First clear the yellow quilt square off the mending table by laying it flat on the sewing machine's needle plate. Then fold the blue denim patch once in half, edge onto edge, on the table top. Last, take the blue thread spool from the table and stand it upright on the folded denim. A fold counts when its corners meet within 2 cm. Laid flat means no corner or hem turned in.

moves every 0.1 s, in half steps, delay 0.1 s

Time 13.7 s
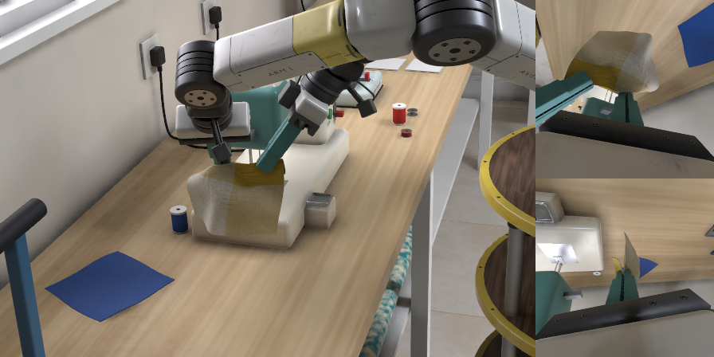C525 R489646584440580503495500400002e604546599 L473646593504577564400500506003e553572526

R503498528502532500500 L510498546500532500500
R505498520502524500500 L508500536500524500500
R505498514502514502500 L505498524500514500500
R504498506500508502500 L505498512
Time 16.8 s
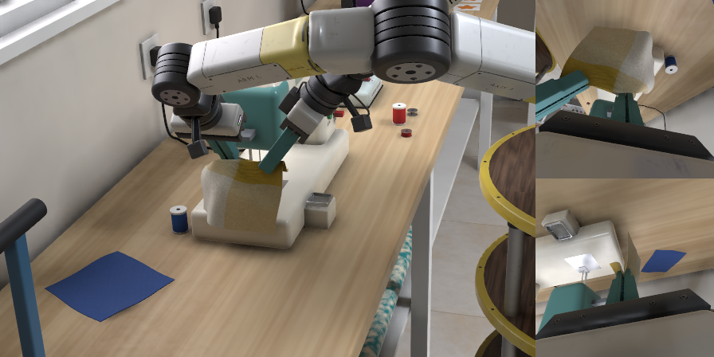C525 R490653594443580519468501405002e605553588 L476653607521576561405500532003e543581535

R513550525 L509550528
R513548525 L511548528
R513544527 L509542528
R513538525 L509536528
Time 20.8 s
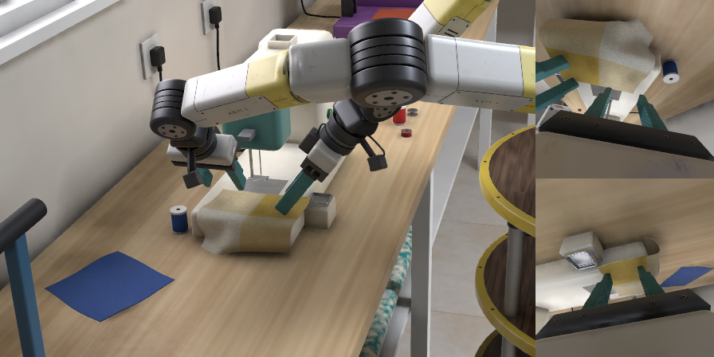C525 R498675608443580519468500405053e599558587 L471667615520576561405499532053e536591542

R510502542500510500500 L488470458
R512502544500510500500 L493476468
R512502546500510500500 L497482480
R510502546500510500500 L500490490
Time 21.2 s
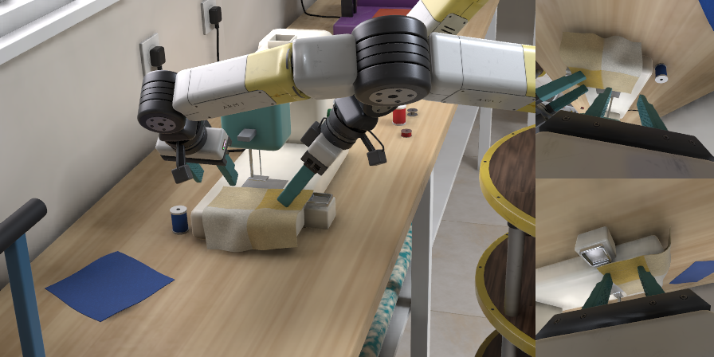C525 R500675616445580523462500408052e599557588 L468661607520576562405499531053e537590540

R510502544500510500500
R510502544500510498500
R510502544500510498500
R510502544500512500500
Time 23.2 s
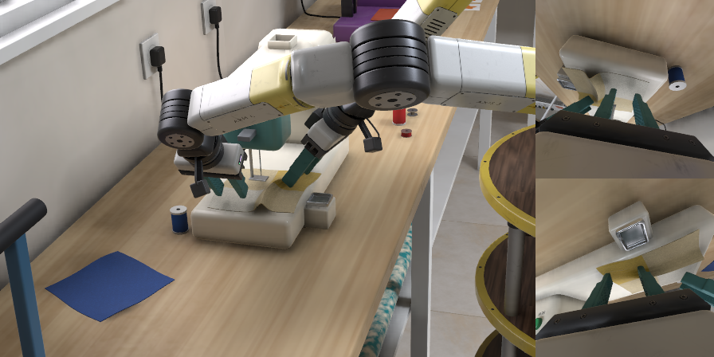C525 R503675634449580531448500415053e596557592 L474673616520576561405500532035e537591540

L504508508
hold
L504500502
hold
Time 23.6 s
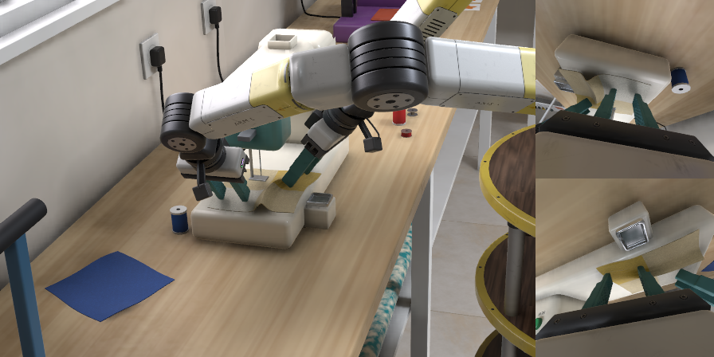C525 R503675634449580531448500415053e596557592 L475675617520577561405500532035e536592541

L502498500
L502498500500500500497
L502498500500500500496
L502498502500500500509
R502502502502500500500 L502500502502500500500
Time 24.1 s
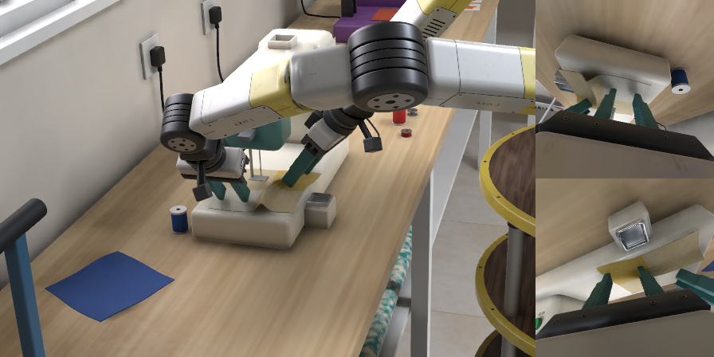C525 R503675634449580531448500415053e596557592 L475675617520577561405500532035e536592541

L504504502
L504504500
R504502502 L502506502
R504502502500496500500 L498506502
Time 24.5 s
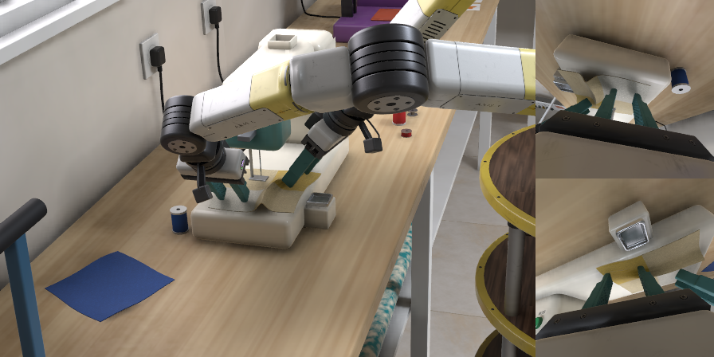C525 R503675634449580532448500415053e596557592 L475675617520576562405500532034e536593540

R504502502500492500500 L496504502
R506502500500490498500 L496504504
R506502500500490498500 L494504504
R506502502500490500500 L494504502
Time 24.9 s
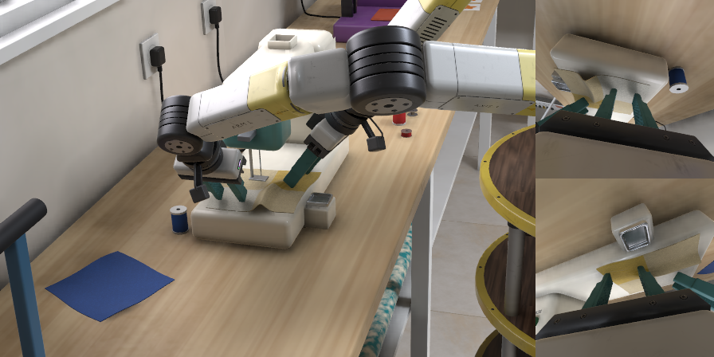C525 R503675634447580529453500412053e596556594 L473675617521576562405500532034e536594542

R506502502500490500500 L496504502
R506502500500490498500 L496504502
L496504502
R504502502500496500500
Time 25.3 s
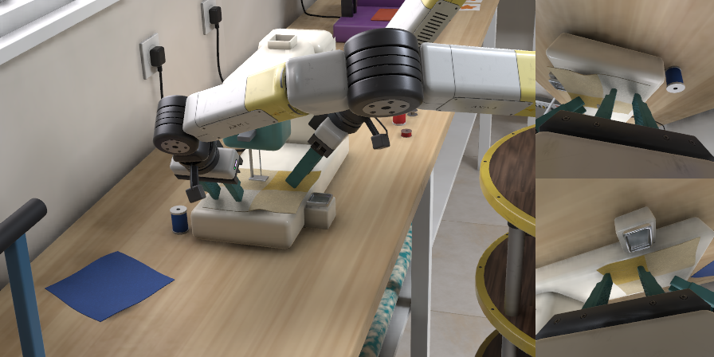C525 R504675633445580525459500409053e595553597 L472675618521576562405500532033e535595543

R504502502500498500500
hold
hold
R506498502 L500496498
R510492500 L498488494498498502504
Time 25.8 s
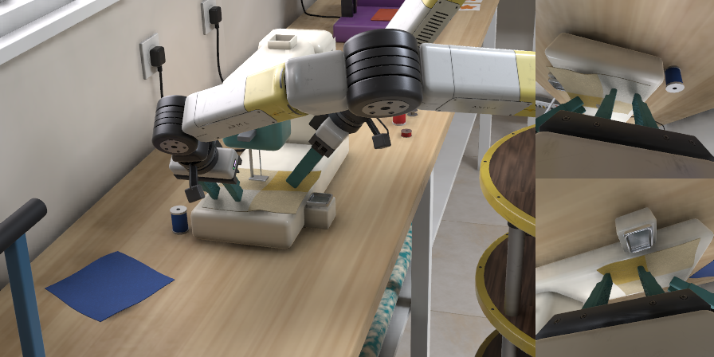C525 R504675633445580524460500408053e595553598 L472675618521576562405500532034e535595543

R518480499 L491474486498494502500
R526470499 L485464475498492500514
R540468500 L472466459496484500500
R550468506500500498500 L460474448496474502519
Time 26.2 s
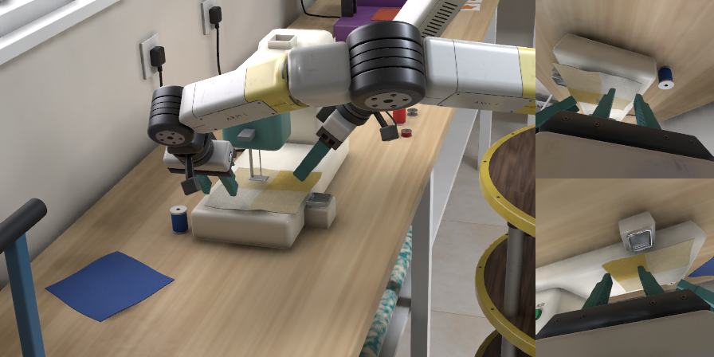C525 R508671633445580524460500408053e599550598 L468670613517577561404500527048e536592542

R559470519498502494500 L455482442494468502500
R564476535496502490505 L453494442494466500509
R564482553493504486500 L452506450494464500500
R563488565491504480508 L454514454494464500508
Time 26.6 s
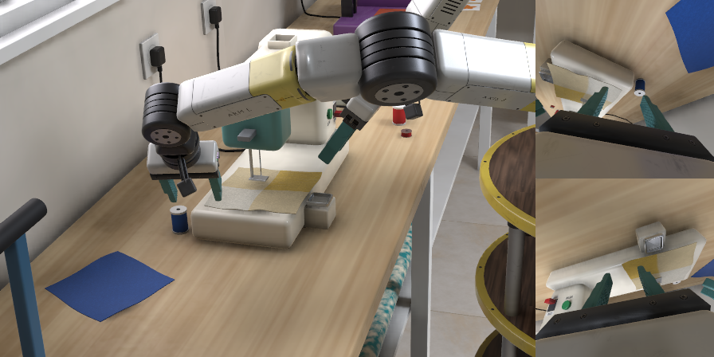C525 R521665639450583523459500409053e607540604 L458667600502580560400500503067e539589538

R565490571489504478500 L456518456494464498500
R565488573489504478503 L456518456494464498508
R561488569491504478500 L456518456496464500500
R555490562491504482500 L456518456496464500508
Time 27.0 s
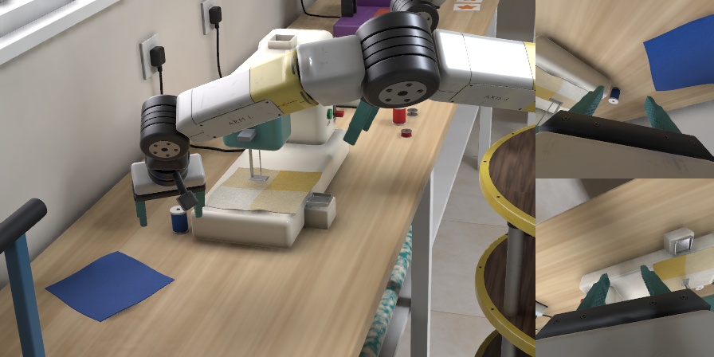C525 R535663654464592517456500410064e611530627 L447672590487582555403501475083e539589537

R540492544493504486500 L456520454494464498500
R525494529496502490500 L456518456494464498509
R515498513 L456518454494464498500
R506498506 L456518454494466500507
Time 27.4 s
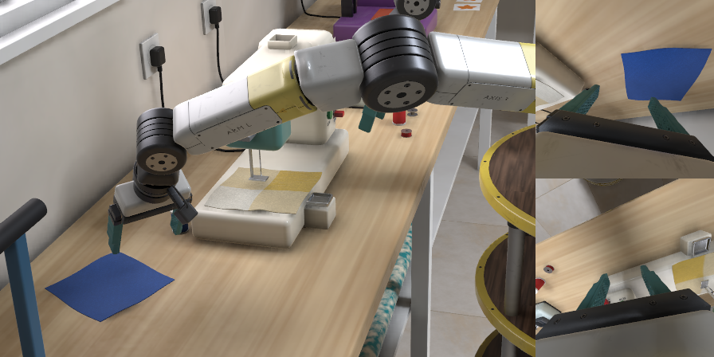C525 R542661663473595514455500411064e615527642 L437676580474584547414501449100e538590538

L458516458494466500500
L464516460494468498503
L475510471496476500500
L483504481498486500500
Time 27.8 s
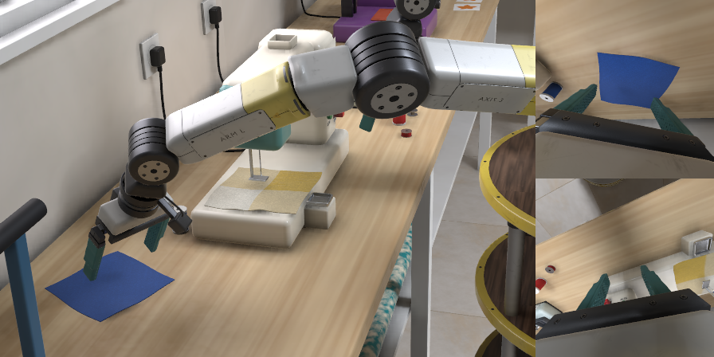C525 R543661663473595514455500411064e615527642 L428680571465586536428500430110e536594542

L494500490498494500500
hold
hold
hold
